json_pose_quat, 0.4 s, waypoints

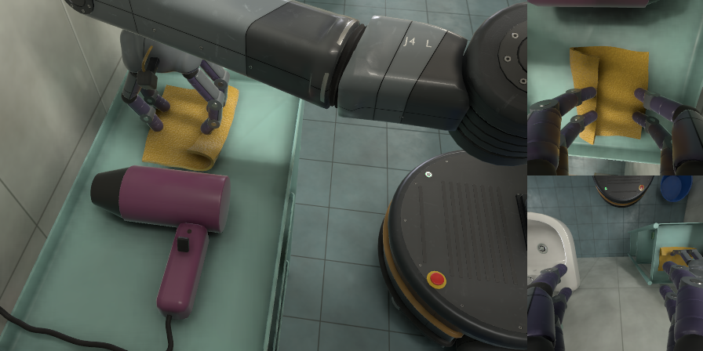R 679 -91 1123, 0 0 -100, 0 100 0, 151, tips 22 -87 176, 22 87 176, -22 87 176, -22 -87 176. L 740 214 826, -6 1 -100, 100 2 -6, 60, tips 22 39 176, 22 -40 175, -22 -40 175, -22 40 176. Camera 538 698 1356, 9 -58 -81, -99 -15 -1
{"right": {"position": [0.679, -0.091, 1.123], "rotation": [0.000, 0.000, -1.000, 0.000], "gripper": 0.151, "thumb": [0.022, -0.087, 0.176], "index": [0.022, 0.087, 0.176], "middle": [-0.022, 0.087, 0.176], "ring": [-0.022, -0.087, 0.176]}, "left": {"position": [0.740, 0.214, 0.826], "rotation": [0.028, -0.701, -0.712, 0.018], "gripper": 0.060, "thumb": [0.022, 0.039, 0.176], "index": [0.022, -0.040, 0.175], "middle": [-0.022, -0.040, 0.175], "ring": [-0.022, 0.040, 0.176]}}

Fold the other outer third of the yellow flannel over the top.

{"right": {"position": [0.680, -0.091, 1.123]}, "left": {"position": [0.737, 0.215, 0.823], "rotation": [0.036, -0.699, -0.714, 0.024], "gripper": 0.028, "thumb": [0.022, 0.026, 0.173], "index": [0.022, -0.023, 0.172], "middle": [-0.022, -0.022, 0.172], "ring": [-0.022, 0.022, 0.173]}}
